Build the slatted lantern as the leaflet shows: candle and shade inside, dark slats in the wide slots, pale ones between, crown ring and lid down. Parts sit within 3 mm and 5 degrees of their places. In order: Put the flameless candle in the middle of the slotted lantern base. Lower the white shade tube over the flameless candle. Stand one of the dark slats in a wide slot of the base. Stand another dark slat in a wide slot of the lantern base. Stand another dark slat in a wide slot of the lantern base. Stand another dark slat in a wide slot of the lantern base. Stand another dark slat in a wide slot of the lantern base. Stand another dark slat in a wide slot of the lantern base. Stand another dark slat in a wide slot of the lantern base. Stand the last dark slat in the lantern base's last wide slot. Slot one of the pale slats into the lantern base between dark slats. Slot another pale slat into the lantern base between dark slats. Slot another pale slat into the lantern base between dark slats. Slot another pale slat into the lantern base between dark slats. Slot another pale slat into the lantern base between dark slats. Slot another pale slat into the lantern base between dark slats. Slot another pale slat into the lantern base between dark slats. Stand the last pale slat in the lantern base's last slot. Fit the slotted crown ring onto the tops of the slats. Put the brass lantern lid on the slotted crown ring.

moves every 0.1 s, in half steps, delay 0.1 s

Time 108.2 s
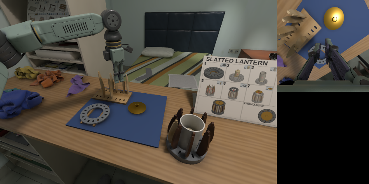C534 R472569389500600500558500419012e395520343

R439510564501404502500
R442510562503428501500
R453510550503456501500
R469510533500480500500
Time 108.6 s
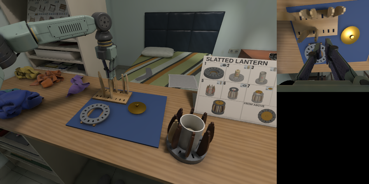C534 R459572402500600500595500468012e393520342

R488506515
R496502505
hold
hold
R501516502
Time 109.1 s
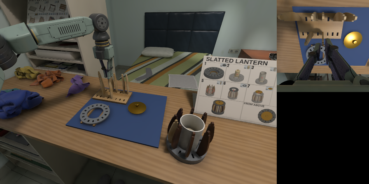C534 R456572405500600499596500473012e392521342

R501530502
R500532500
R500522500500500500488
R500512500
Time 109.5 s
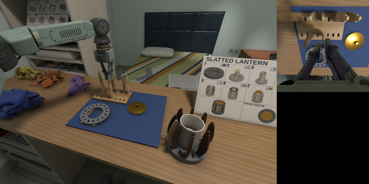C534 R456577405500600500596500473012e392523343

R500506500
R500504500
hold
hold
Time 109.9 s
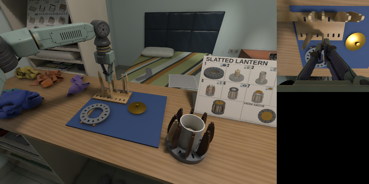C534 R457579405500600500596500473005e391523343

R500482500
R501460497
R507444489502504499500
R515442472501514502500
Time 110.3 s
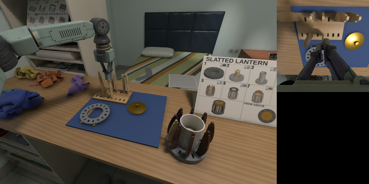C534 R457575405500600500596500473005e392522343

R529448444501538502500
R546454419500562500500
R555464402498588501500
R561472394498606501500
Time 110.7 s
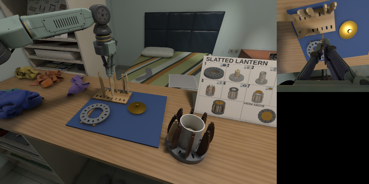C534 R462564395500600501586501449005e391516340

R564486394497610499500
R568498397497612499500
R572506396498612501500
R573512398498612501500
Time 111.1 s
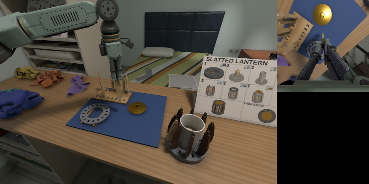C534 R476560372500600501525501403005e393517341

R573514398498612501500
R571514399498612501500
R575512397498614501500
R574512400497612499500
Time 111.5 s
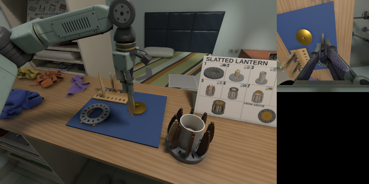C534 R491563351500600501445501416005e403522346

R576512399497612499500
R575512401498612501500
R579512404500612500500e598496498
R583514410499610498500e596494492
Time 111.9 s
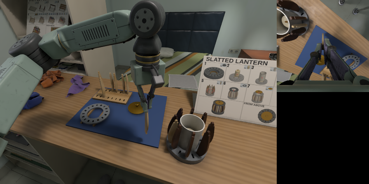C534 R509565327499600500400499493005e427526349

R584514427499596498500
R583516448499580498500
R576516481500554500500
R565516506499534498500
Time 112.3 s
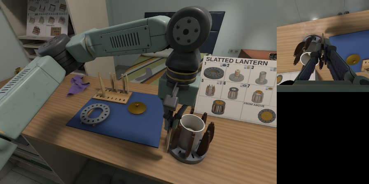C534 R524568314500600500414500551005e443527348

R547514523499518498500
R530514526
R513508518502500499500
R503502508502500499500
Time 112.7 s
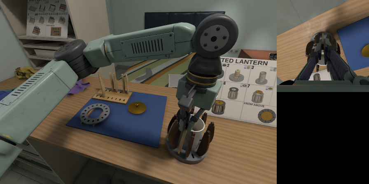C534 R535571316500600499424500565005e452530346

hold
hold
R500506500
R500514500
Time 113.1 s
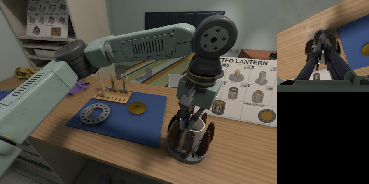C534 R535571317500600500424500565005e452530346

R500520500
R500522500
R500526500
R500528500
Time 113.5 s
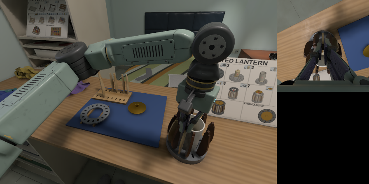C534 R535575317500600500424500565005e452532346

R500520500
hold
hold
R500502500500500500514
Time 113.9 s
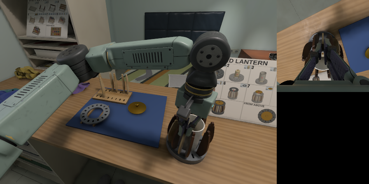C534 R535579317500600500424500565005e452534347

R500502500500500500503
hold
hold
hold
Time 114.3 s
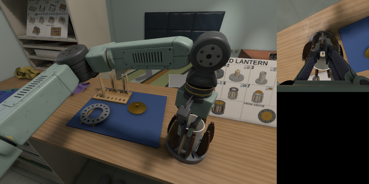C534 R535578317500600500424500565009e452534347

hold
hold
hold
R500482500
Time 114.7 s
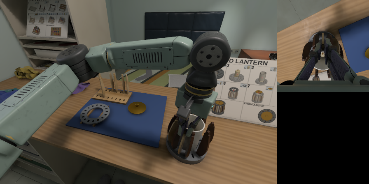C534 R535578317500600501424500565008e452534347

R498462504500500500504
R485452514500494500500
R470454531500484500500
R442462555500456500500
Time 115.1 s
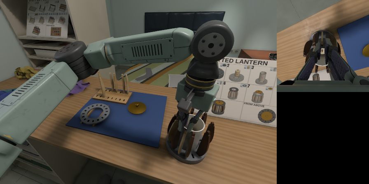C534 R534572318500600501423500564012e451531346

R422472575500426500500
R408480588498400501500
R406488591498388501500
R408494590500384500500
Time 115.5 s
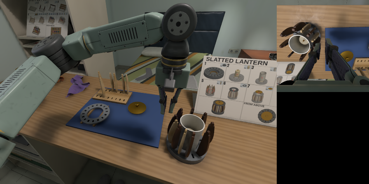C534 R519566333500600500402500520012e433526349

R408498590500382500500
R406502591500382500500
R409504592500384500500
R410506594500382500500
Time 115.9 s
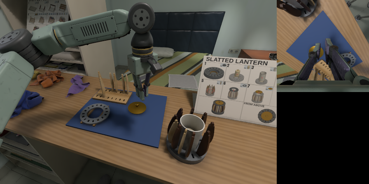C534 R500565352501600500420501440012e411522348

R409508592498384501500
R407510593499382503500
R407510593501382502500
R411508591503384501500
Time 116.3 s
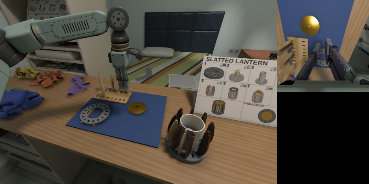C534 R480567371500600499494499400012e396519343

R410508594500382500500e461516491
R412510593500384500500e471524499
R412516593501390502500
R416514585501412502500
